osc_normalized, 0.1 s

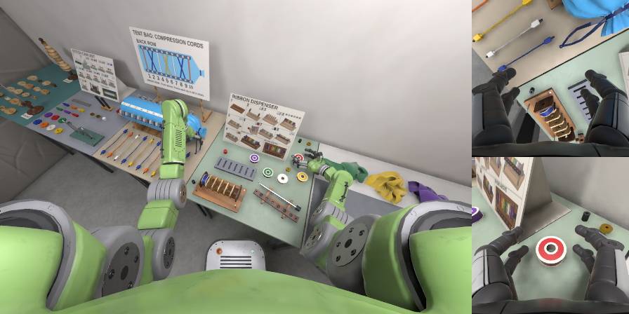R 610 -380 46, 81 42 -42, 46 -89 0, 81, tips 18 -50 147, 18 47 147, -18 47 147, -18 -47 147. L 586 243 169, 7 6 -100, 60 -80 0, 110, tips 18 63 147, 18 -63 147, -18 -62 147, -18 63 147. Base. Head 0 57. Camera 104 -1 823, 54 0 -84, 0 -100 0

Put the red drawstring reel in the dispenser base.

[0.000, -0.004, -0.016, 0.000, 0.000, 0.000, 0.00, 0.000, 0.076, -0.006, 0.000, -0.106, -0.013, 0.000, -0.106, -0.013, 0.000, 0.106, -0.013, 0.000, 0.000, 0.000, 0.000, 0.000, 0.000, -0.75, 0.000, 0.000, 0.000, 0.000, 0.000, 0.000, 0.000, 0.000, 0.000, 0.000, 0.000, 0.000, 0.000, 0.000, 0.000, 0.000, 0.000]
